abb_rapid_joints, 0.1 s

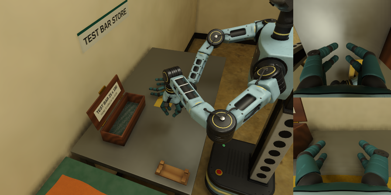R joints 86 -14 -141 68 -164 73 47, 625 47 41, 98 -1 -19, -1 -100 0, 79, tips 19 -48 131, 19 48 131, -19 50 130, -19 -49 131. L joints 62 64 -61 112 -100 98 44, 441 280 102, 0 0 -100, 100 -1 0, 18, tips 19 17 131, 19 -17 131, -19 -17 131, -19 17 131. Torso joints 656. Base. Camera 222 992 849, 33 -68 -66, -92 -39 -7
T_ROB_R: MoveAbsJ [85.7,-14.1,-141.2,68.4,-164.0,73.3,46.6], vmax, fine, tool0;
T_ROB_R: g_MoveTo 79.2;
T_ROB_R: Set_thumb [18.6,-47.6,131.1];
T_ROB_R: Set_index [18.6,47.8,130.9];
T_ROB_R: Set_middle [-18.6,49.5,130.5];
T_ROB_R: Set_ring [-18.6,-49.3,130.7];
T_ROB_L: MoveAbsJ [62.4,63.6,-61.3,112.2,-100.1,98.0,44.5], vmax, fine, tool0;
T_ROB_L: g_MoveTo 18.0;
T_ROB_L: Set_thumb [18.6,17.2,130.7];
T_ROB_L: Set_index [18.6,-17.0,130.6];
T_ROB_L: Set_middle [-18.6,-17.2,130.7];
T_ROB_L: Set_ring [-18.6,17.1,131.0];
Set_torso [655.8];
Set_base [0.0,0.0,0.0];

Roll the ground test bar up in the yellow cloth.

T_ROB_R: MoveAbsJ [90.6,-13.2,-139.5,80.7,-162.7,81.7,48.2], vmax, fine, tool0;
T_ROB_R: g_MoveTo 79.4;
T_ROB_R: Set_thumb [18.6,-47.8,131.1];
T_ROB_R: Set_index [18.6,48.1,130.9];
T_ROB_R: Set_middle [-18.6,48.8,130.4];
T_ROB_R: Set_ring [-18.6,-48.6,130.7];
T_ROB_L: MoveAbsJ [62.5,63.7,-61.2,112.3,-99.9,98.1,44.5], vmax, fine, tool0;
T_ROB_L: g_MoveTo 18.5;
T_ROB_L: Set_thumb [18.6,17.9,130.9];
T_ROB_L: Set_index [18.6,-17.1,130.6];
T_ROB_L: Set_middle [-18.6,-16.8,130.5];
T_ROB_L: Set_ring [-18.6,18.1,131.2];
Set_torso [654.6];
Set_base [-0.1,0.0,0.0];
